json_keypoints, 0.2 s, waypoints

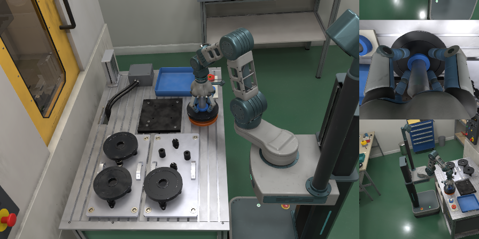R 378 -333 72, 0 0 -100, 70 72 0, 68, tips 0 -44 158, 43 0 158, 0 44 157, -44 0 158. Base. Camera 304 899 1203, 11 -70 -70, -99 -7 -9
{"arm": {"points": [378.8, -333.2, 191.5, 347.6, -364.7, 71.6, 409.2, -301.2, 71.5], "thumb": [0.0, -43.8, 157.7], "index": [43.3, 0.0, 157.6], "middle": [0.0, 43.7, 157.2], "ring": [-44.3, 0.0, 157.7]}, "base": [0.0, 0.0, 0.000]}

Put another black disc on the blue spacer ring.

{"arm": {"points": [379.0, -333.3, 193.1, 347.6, -365.2, 73.2, 409.7, -301.2, 73.0], "thumb": [0.0, -44.4, 157.6], "index": [45.2, 0.0, 157.6], "middle": [0.0, 44.8, 157.2], "ring": [-44.6, 0.0, 157.7]}}
